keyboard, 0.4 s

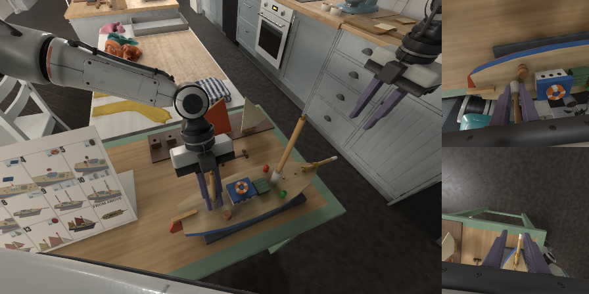R 382 334 370, -1 100 1, 37 1 -93, 36. L -18 443 183, 15 91 -38, 93 0 37, 18. Base. Head 9 51. Camera 572, 0 77 63, 100 0 0

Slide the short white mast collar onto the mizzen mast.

L> f4 w1 x5
